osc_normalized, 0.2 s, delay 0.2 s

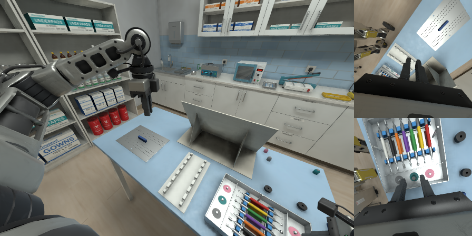R 345 -243 72, 6 29 -96, 98 -21 0, 36. L 401 301 321, 0 0 -100, 94 34 0, 14. Base. Camera 119 41 534, 74 38 -55, 46 -89 0

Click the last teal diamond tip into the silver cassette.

[-0.002, 0.000, 0.025, 0.000, 0.000, 0.000, 0.34, 0.000, 0.000, 0.000, 0.000, 0.000, 0.000, 0.75, 0.000, 0.000, 0.000]
